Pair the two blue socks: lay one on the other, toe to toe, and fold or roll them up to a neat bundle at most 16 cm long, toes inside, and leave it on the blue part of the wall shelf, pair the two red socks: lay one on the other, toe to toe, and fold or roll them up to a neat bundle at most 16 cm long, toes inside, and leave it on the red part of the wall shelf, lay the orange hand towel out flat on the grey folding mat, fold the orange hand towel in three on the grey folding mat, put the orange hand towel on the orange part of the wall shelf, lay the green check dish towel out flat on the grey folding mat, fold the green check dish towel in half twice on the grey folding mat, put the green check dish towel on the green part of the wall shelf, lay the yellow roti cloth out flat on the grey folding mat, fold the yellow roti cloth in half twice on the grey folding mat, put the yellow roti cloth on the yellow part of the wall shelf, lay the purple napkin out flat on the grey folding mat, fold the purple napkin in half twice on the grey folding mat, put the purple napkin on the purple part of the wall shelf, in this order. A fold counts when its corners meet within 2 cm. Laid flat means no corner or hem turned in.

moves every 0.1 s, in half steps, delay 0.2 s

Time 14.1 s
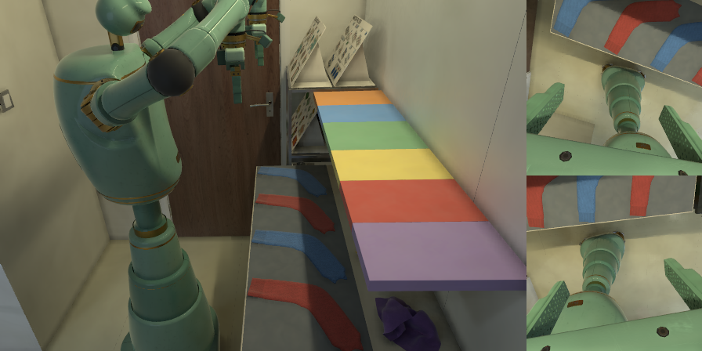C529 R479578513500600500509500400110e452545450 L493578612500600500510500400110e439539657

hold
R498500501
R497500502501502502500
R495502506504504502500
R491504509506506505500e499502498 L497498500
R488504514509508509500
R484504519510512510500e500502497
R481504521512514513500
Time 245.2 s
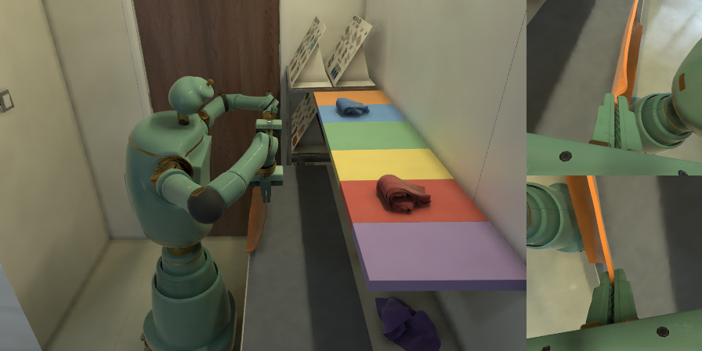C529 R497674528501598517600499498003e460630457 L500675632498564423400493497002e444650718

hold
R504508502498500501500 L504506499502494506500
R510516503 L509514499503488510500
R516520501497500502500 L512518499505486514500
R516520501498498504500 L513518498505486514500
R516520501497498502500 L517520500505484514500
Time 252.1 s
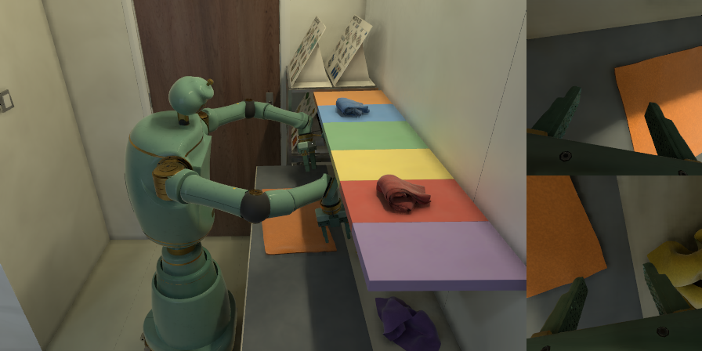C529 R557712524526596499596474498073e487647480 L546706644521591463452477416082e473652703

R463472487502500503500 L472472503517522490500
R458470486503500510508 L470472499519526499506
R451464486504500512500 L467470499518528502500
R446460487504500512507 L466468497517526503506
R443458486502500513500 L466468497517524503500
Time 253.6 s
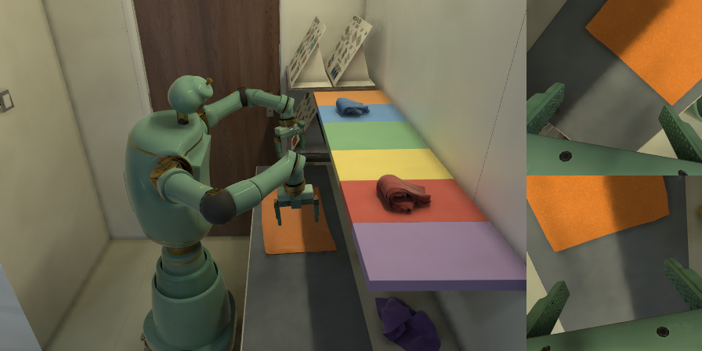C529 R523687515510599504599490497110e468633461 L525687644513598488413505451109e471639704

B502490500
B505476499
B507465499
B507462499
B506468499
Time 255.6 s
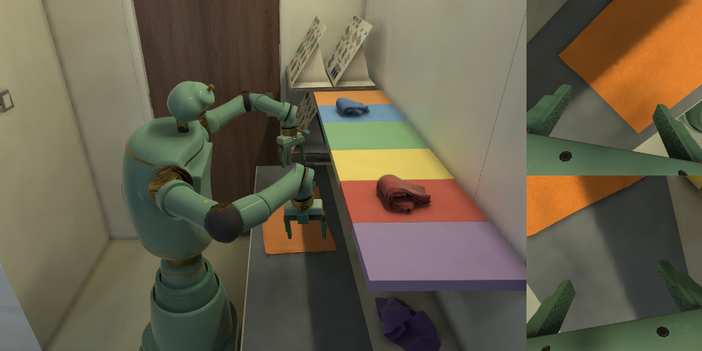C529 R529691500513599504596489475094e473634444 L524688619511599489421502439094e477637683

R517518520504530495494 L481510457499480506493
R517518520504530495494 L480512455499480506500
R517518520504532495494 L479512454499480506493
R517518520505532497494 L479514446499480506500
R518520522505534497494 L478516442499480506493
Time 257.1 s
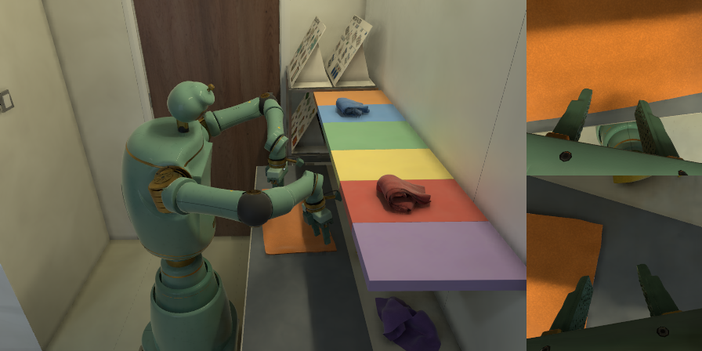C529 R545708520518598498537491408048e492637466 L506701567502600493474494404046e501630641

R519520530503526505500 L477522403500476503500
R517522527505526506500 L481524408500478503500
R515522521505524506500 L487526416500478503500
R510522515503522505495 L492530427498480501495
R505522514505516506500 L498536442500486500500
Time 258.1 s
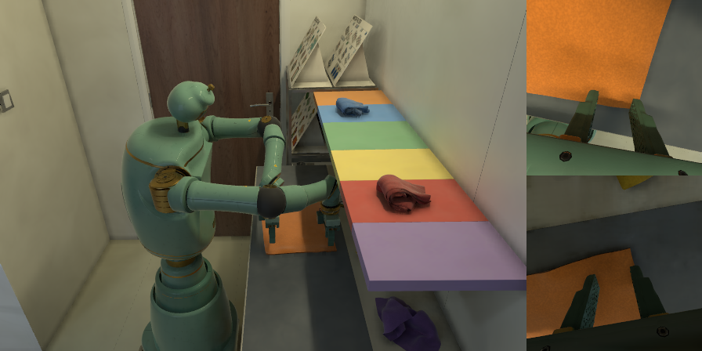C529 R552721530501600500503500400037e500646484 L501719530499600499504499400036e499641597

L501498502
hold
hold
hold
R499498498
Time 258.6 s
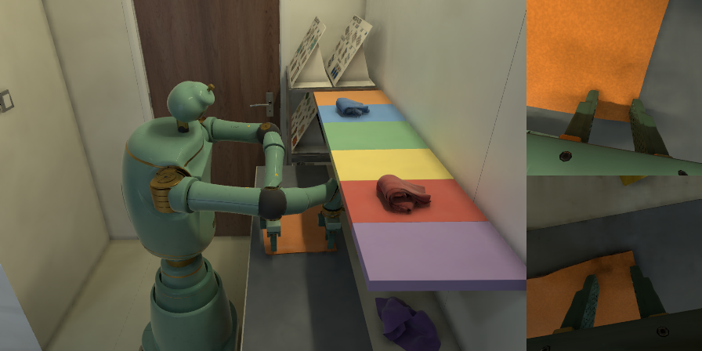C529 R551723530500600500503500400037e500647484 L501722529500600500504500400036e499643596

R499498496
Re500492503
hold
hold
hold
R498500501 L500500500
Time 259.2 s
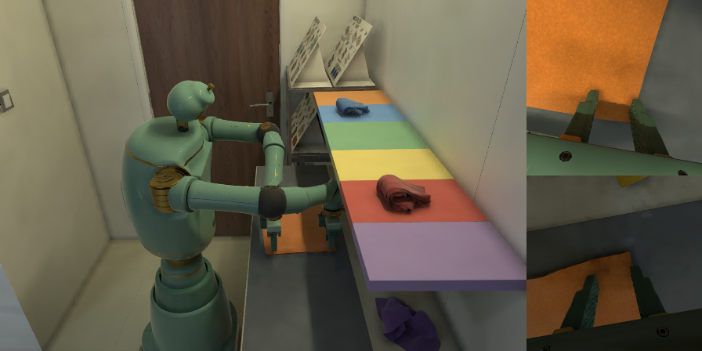C529 R551722530500600500503500400037e500646484 L501722529500600500504500400036e499642596

R498502501 L499502498
R498504501 L497504500
R500506500 L498506501
R500506500
R498504501 L500504500
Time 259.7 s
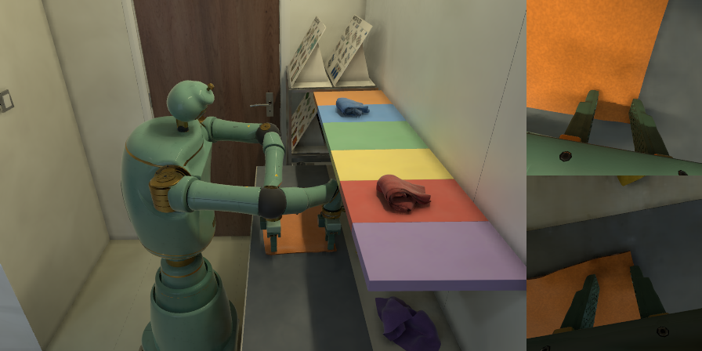C529 R551723530500600500503500400037e500647484 L501723528500600500504500400036e499643596

R497504500 L500504500
R497506500 L498504501
R500506500 L498504501
R500504500 L500504500
R498504501500500500494 L498504501500500500493
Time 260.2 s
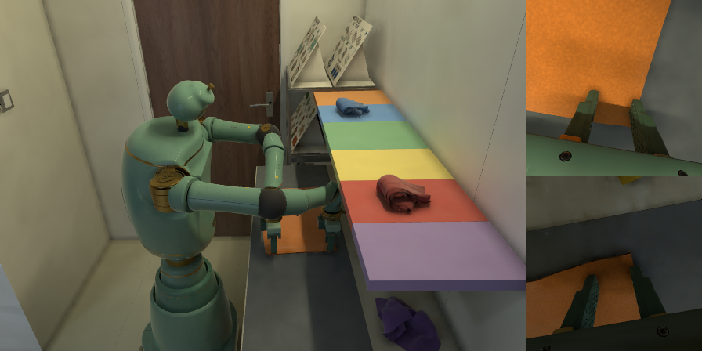C529 R551725530500600500503500400037e500648484 L501725529500600500504500400036e499644596

R499506506 L498502504
R499504508498500501494 L499502508500500500494
R499504508 L500504510
R499506508500500500494 L501504509500500500494
R499504508 L500504507
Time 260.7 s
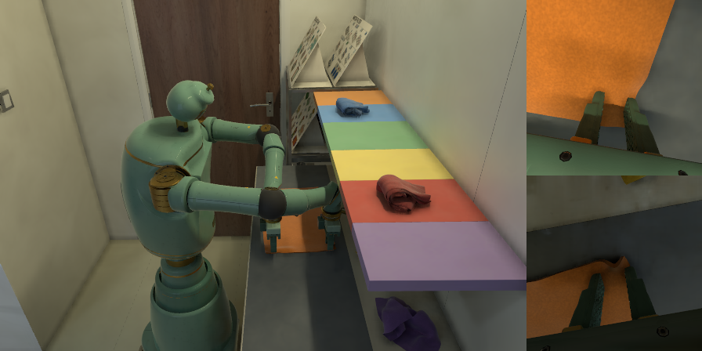C529 R551725531499600499503499400025e500648486 L501726530500600499504499400024e499644597

R499504508500500500494 L499504508500500500494
R497506510 L500504510
R497506510500500500494 L500504510502500499495
R497504510 L500504510
R499504508500500500496 L500504507500500500497
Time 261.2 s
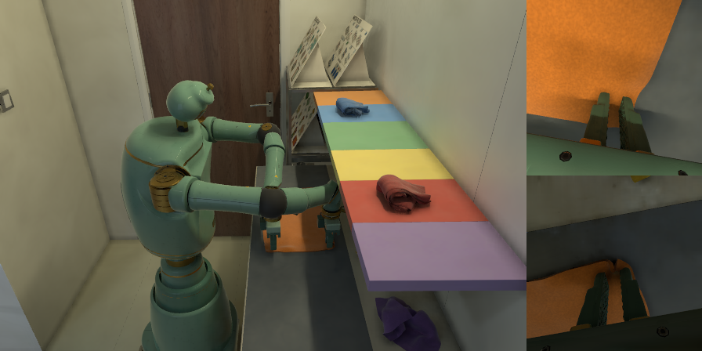C529 R551725533500600500503500400012e501648487 L501726532500600499504499400007e500644599

R499506506
hold
hold
R500506493501500502505 L500500500501500502508
R501506487501500502524 L499498498501500502512
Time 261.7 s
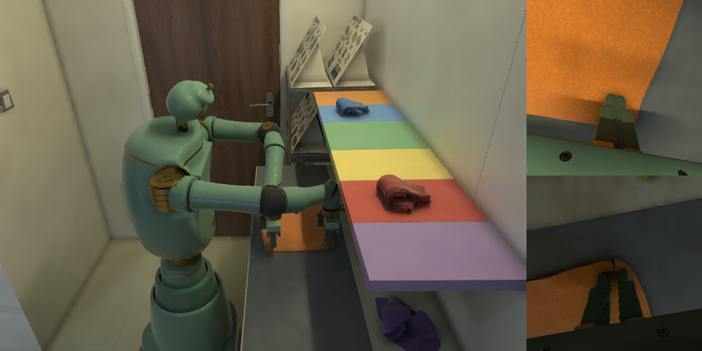C529 R551725534500600499503499400010e501648488 L501726533501600499504499400000e500643600

R501504484 L499496496
R501502487500500500507 L500492493500500500514
R501496492 L500488493
R500490497500500500506 L499486496500500500515
R498484501 L500488497
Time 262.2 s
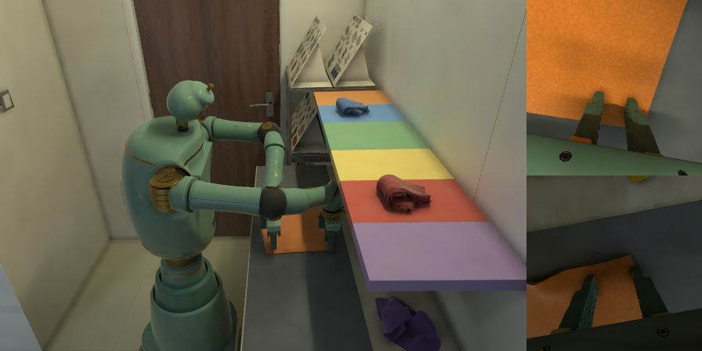C529 R552725531500600500503500400040e500648486 L501724532500600500504500400026e500643599

R498484504500500500511 L499492498500500500514
R501490504 L498496501
R503496508500500500509 L498498504500500500511
R502498513 L497500507
R502500516 L496500508
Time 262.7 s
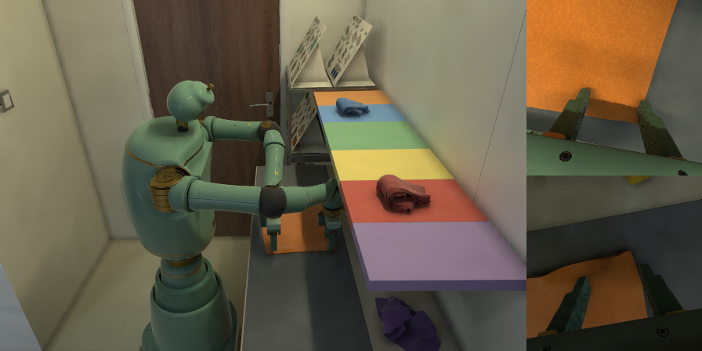C529 R552722532499600500503500400066e500647486 L501722531500600500504500400066e500641599

hold
hold
L498500501
hold
hold
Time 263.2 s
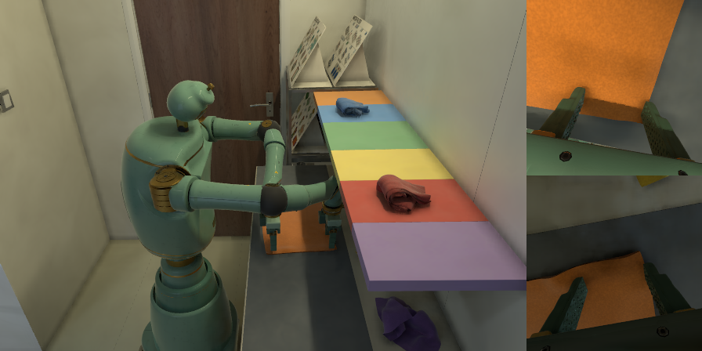C529 R552723534499600500503500400066e501647488 L501722532500600500504500400066e500641600

R500502500 L500502500
R500506500 L499504498
R498506501 L497506500
R498506501 L498506501
R498508501 L498506501
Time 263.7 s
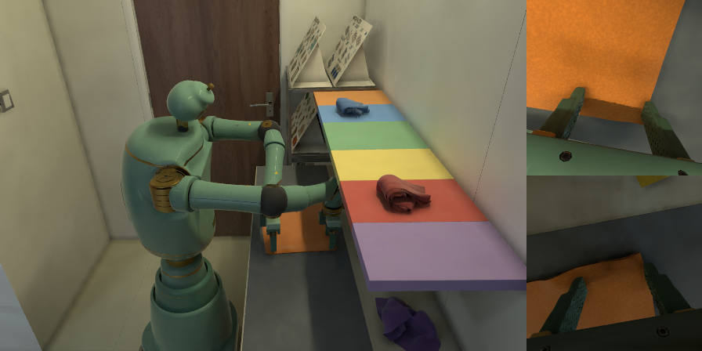C529 R552724534499600500503500400066e501648488 L501724533500600500504500400066e500642600

R500508500 L500506500
R500506500 L500506500
R500506500 L498506501
R498508501 L497506500
R498506501500500500494 L500506500500500500494
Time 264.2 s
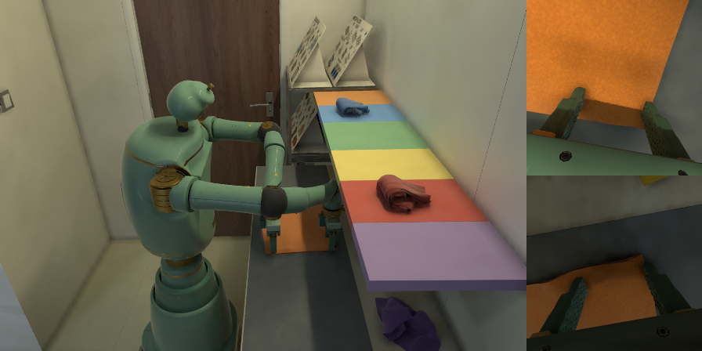C529 R553725534499600500503500400066e501649489 L501725533500600500504500400066e500643599

R500506503 L500506503
R499508506500500500494 L500506507
R499508508 L500506510500500500494
R497506510500500500494 L500506510
R498508511 L500506510503500500494
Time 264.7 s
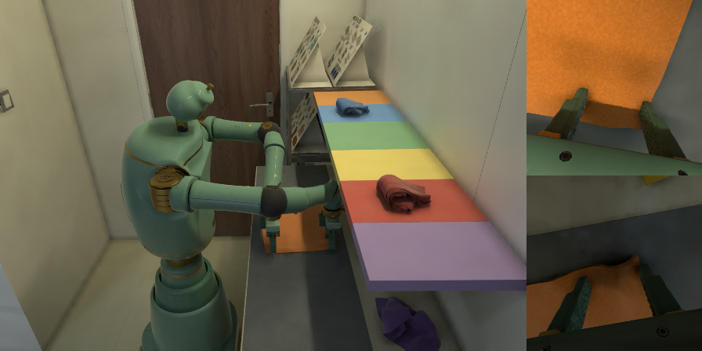C529 R552726535500600500503500400049e501649489 L501726534500600499504499400054e501643600

R500508510500500503494 L500506510
R499506508 L500506510500500500494
R499508508500500500494 L501506512
R497508510 L500506510501500502494
R497508510500500500494 L500506510
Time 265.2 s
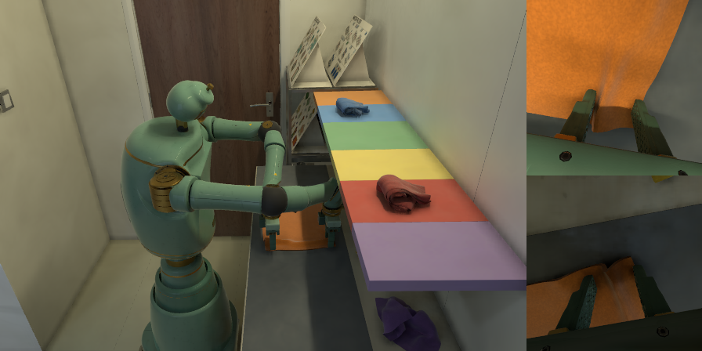C529 R552726537499600500503500400037e501649491 L501726536500600499504499400042e501643602

R500508510 L500506510500500500494
R499506508500500500494 L501506512
R497508510 L501506512503500500494
R499508508501500502494 L500506510
R499508508 L500506510500500500494
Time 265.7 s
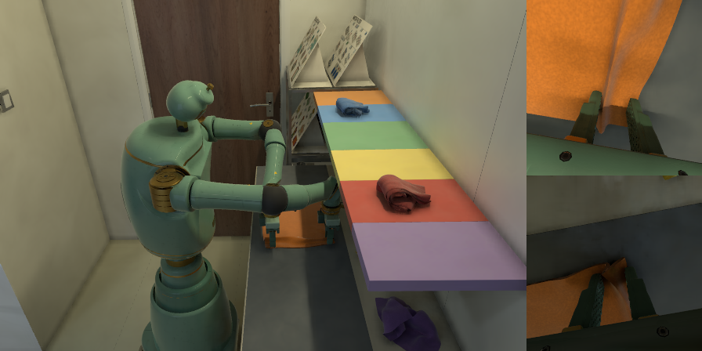C529 R552726539500600500503500400026e501649493 L501726538500600500504500400024e502642604

R499508508500500500494 L500506510
R498508511 L500508510501500502494
R499508508500498500495 L500506510
R499508506 L500506507502500499494
R500508503498500501496 L499508506
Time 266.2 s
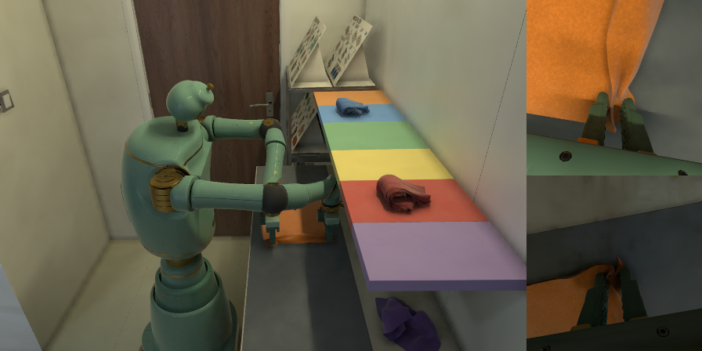C529 R552726541500600500503500400011e502650494 L500726539500600500504500400016e502642606

L501508504501500502495
R498508501500500500497 L501506504
hold
R500508500
L500506503500500500496
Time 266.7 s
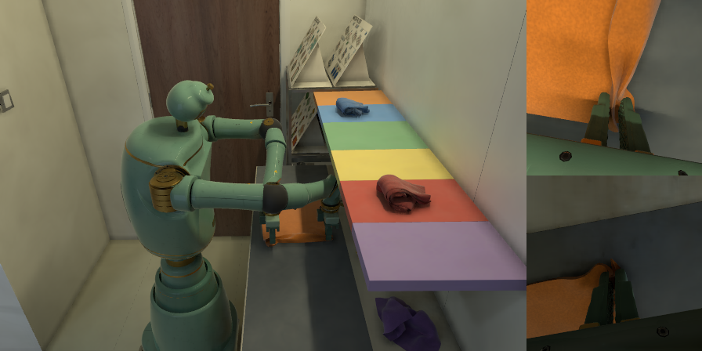C529 R552726542499600500503500400004e502650495 L500726540500600500504500400012e502642606

hold
R500508500500500500504
R500506500 L500506503502500499504
R500498503500500497500 L499500506500500500500
R501490504500500493500 L499490508497500500500
R501482504500498493500 L497484507496500498504
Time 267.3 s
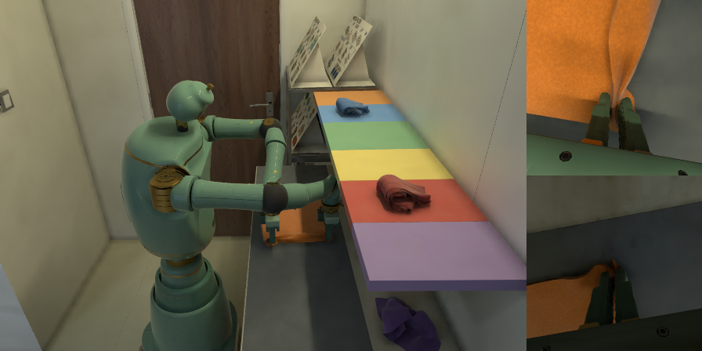C529 R552725542500600500503500400005e502649494 L500726540500600500504500400011e502641606

R499478506500498493500 L498480504496500498500
R498480504500500493500 L498478504496500501504
R497482502500500493500 L498480504496500501500
R500488503 L500488503497500500504
R498496501500500497500
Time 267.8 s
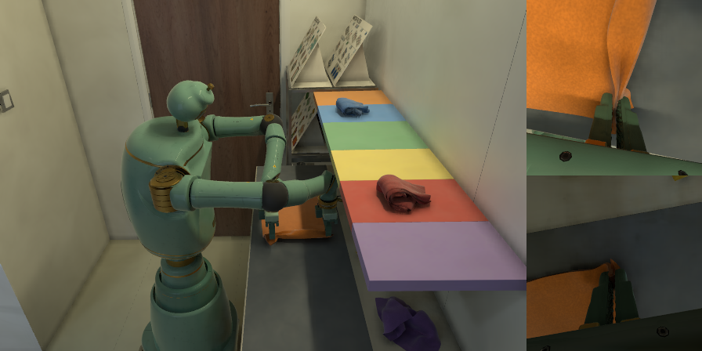C529 R552720543507600500503500400005e501645492 L500720542501600495504495400007e503638611

hold
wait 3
L497500500
hold
L497500500
hold
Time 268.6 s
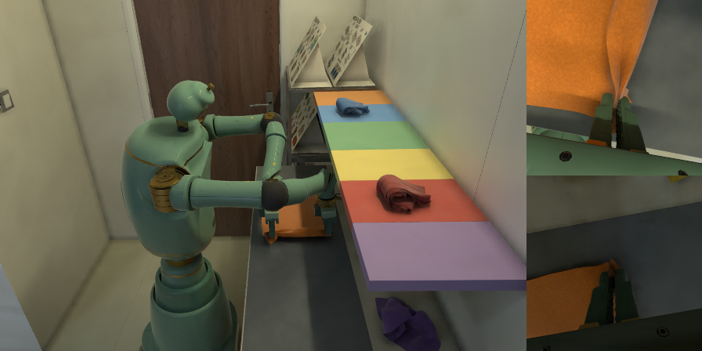C529 R552720543508600500503500400005e501645491 L500720542501600495504495400006e503638611

hold
R500490507499500496500 L497490507494502499500
R498480514500500490500 L496482515489502495500
R497476520499502488500 L495478521487502495500
R499478523499502488500 L494478522486502498500
R499480526497500490500 L496480525487502499500
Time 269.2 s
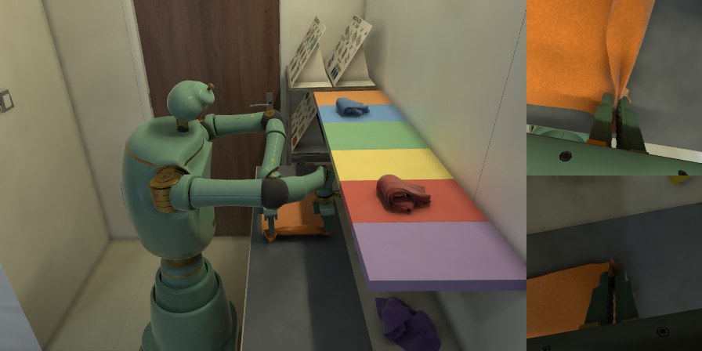C529 R552717546514599500502499400005e501642491 L500717544504599488503488401006e503636617

R495480528497500492500 L497482530487502499500
R493482532495502496500 L496482532487502499500
R494484536493502497500 L497484534487500499500
R496488540493502497500 L497488537488500501500
R496492540494502499500 L494492536488502501500
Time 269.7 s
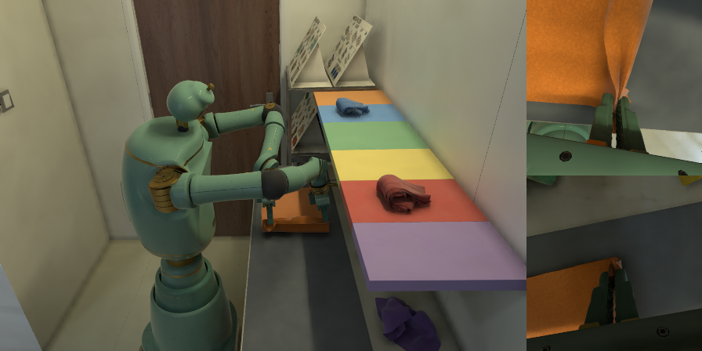C529 R551712554520598496501496400005e502638498 L499712553505597476501476403006e503635633

R495494541493502500500 L494494539487502499500
R495496541492500499500 L495496541487500499500
R494502539492500499500 L493502542487502499500
R494508539493502500500 L494508539488502501500
R495512538493502500500 L494512536491502501500
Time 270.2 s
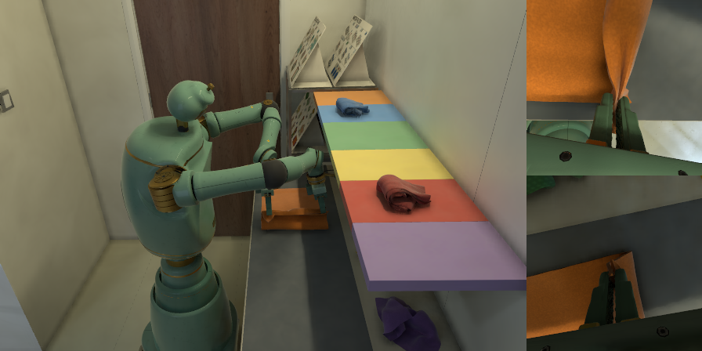C529 R549711566520597488499488401005e501638512 L498711565505593463500463407006e499639652

R496516535493502497500 L493514535493502500500
R496520532493502497500 L492518530
R497522527492502499500 L494522526
R497524520 L495526521
R496528515496500498500 L495528513500502500500
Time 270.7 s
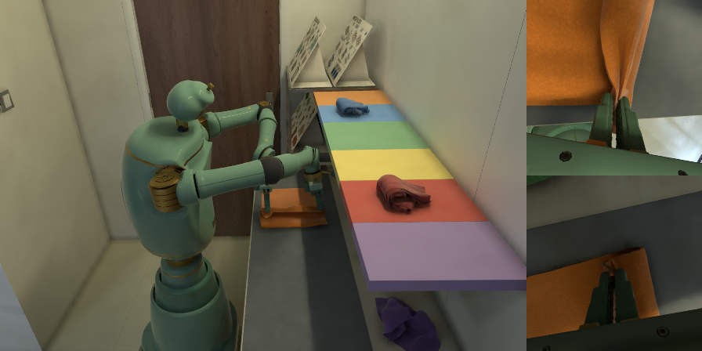C529 R549716575519596481497482402005e499644527 L497716573504591459499459409006e493644664

R498528511497502500500 L494526509
R500526507497502500500 L495524506
R500518503 L495516503
L498504501
R500500500
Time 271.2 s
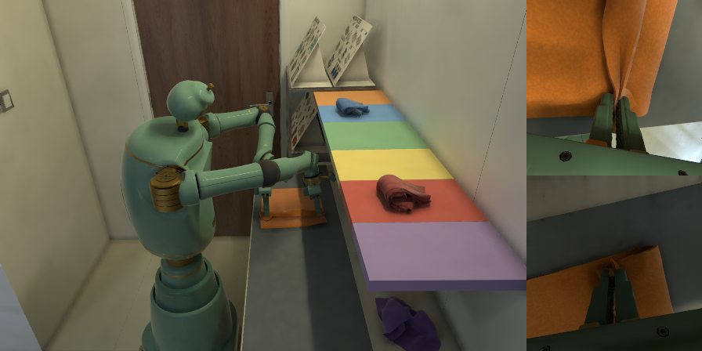C529 R548723578519596479496479402005e496650533 L496722575504591459498459409006e492649666

hold
R500498500500500500526 L498498501499500498525
R498492501 L498492504
R498484504499500498528 L499486508500500500527
R497480512 L502480513
R497476517 L503478518
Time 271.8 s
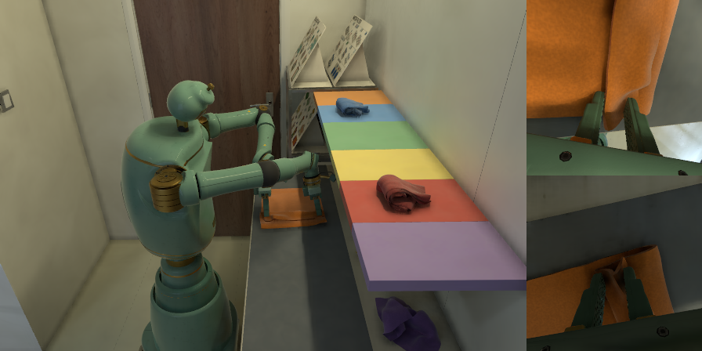C529 R548721578520596479496479402036e496649533 L496721576505591459498459409036e491648667

R498476514502500499500 L500478517503500500500
R495476511504500499496 L500478510507500500495
R495476503506498498500e508472484 L501478504513500501500
R496474498508498497493 L501478502519500499493
R497476495510500497500 L503478498522500499500
